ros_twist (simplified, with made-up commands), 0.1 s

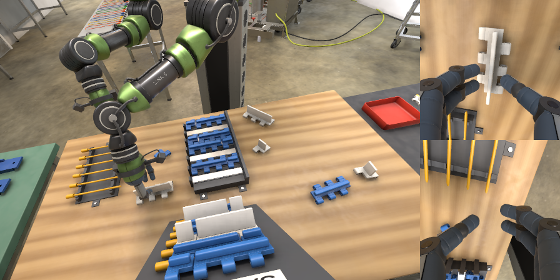R 458 -183 122, -6 -7 -100, -68 -73 9, 27, tips 0 -22 145, 12 21 146, -12 21 146. L 611 15 69, -7 -4 -100, 84 54 -9, 26, tips 0 22 145, 12 -21 147, -12 -21 147. Base. Camera 778 328 576, -57 -29 -77, -35 93 -10

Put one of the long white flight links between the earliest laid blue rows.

right_twist: {linear: {x: 0.000, y: 0.000, z: 0.000}, angular: {x: 0.00, y: 0.00, z: 0.00}}
right_gripper: {position: 0.026}
right_thumb: {thumb_x: 0.000, thumb_y: 0.000, thumb_z: 0.000}
right_index: {index_x: 0.000, index_y: 0.000, index_z: 0.000}
right_middle: {middle_x: 0.000, middle_y: 0.000, middle_z: 0.000}
left_twist: {linear: {x: -0.002, y: 0.005, z: -0.070}, angular: {x: -0.04, y: -0.01, z: 0.04}}
left_gripper: {position: 0.017}
left_thumb: {thumb_x: 0.000, thumb_y: -0.020, thumb_z: 0.005}
left_index: {index_x: 0.000, index_y: 0.031, index_z: 0.000}
left_middle: {middle_x: 0.000, middle_y: 0.030, middle_z: 0.000}
cmd_vel: {linear: {x: 0.000, y: 0.000}, angular: {z: 0.00}}
